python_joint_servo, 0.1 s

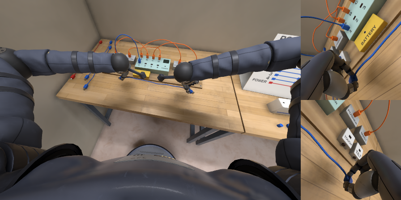R joints 102 30 -118 118 59 -93 96, 475 -175 836, -15 -38 -91, 97 -22 -7, 4, tips 15 33 124, 16 59 125, 7 45 63, -10 42 56, -22 42 51. L joints 87 43 -101 115 42 -86 64, 534 199 837, 0 40 -92, -99 12 5, 4, tips 15 -33 124, 16 -60 125, 7 -45 64, -10 -42 57, -22 -42 51. Torso joints 603. Base. Camera 118 6 1298, 51 4 -86, 8 -100 0
right.servo_j([1.777, 0.516, -2.057, 2.063, 1.036, -1.626, 1.678])
right.gripper.move(0.004)
right.move_thumb(0.015, 0.033, 0.124)
right.move_index(0.016, 0.059, 0.125)
right.move_middle(0.007, 0.045, 0.063)
right.move_ring(-0.010, 0.042, 0.056)
right.move_little(-0.022, 0.042, 0.051)
left.servo_j([1.525, 0.742, -1.764, 2.010, 0.740, -1.494, 1.111])
left.gripper.move(0.004)
left.move_thumb(0.015, -0.033, 0.124)
left.move_index(0.016, -0.060, 0.125)
left.move_middle(0.007, -0.045, 0.064)
left.move_ring(-0.010, -0.042, 0.057)
left.move_little(-0.022, -0.042, 0.051)
torso.move(0.603)
base.move(0.000, 0.000, 0.000)

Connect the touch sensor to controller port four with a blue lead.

right.servo_j([1.789, 0.656, -2.009, 2.115, 1.025, -1.516, 1.662])
right.gripper.move(0.000)
right.move_thumb(0.016, 0.048, 0.120)
right.move_index(0.018, 0.044, 0.120)
right.move_little(-0.021, 0.042, 0.051)
left.servo_j([1.518, 0.785, -1.681, 1.996, 0.853, -1.410, 1.112])
left.gripper.move(0.000)
left.move_thumb(0.016, -0.041, 0.122)
left.move_index(0.017, -0.054, 0.123)
left.move_middle(0.007, -0.044, 0.064)
left.move_little(-0.021, -0.042, 0.051)
